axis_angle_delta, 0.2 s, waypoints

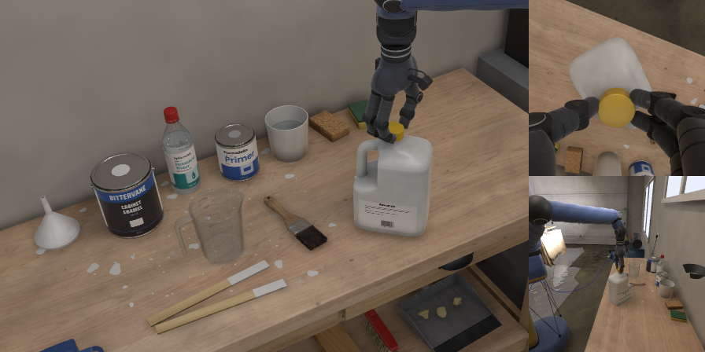R 532 -779 274, 0 0 -100, 48 88 0, 36, tips 0 -32 176, 15 25 176, -15 28 177. Camera 279 430 1174, 33 -70 -64, -93 -35 -10

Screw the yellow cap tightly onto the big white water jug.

position: 0.1 0.0 -1.1; rotation: -0.02 0.03 -1.00 21.0; gripper: 2.1; thumb: 0.0 2.9 -1.1; index: 0.0 -1.9 -0.6; middle: 0.0 -2.3 -0.7
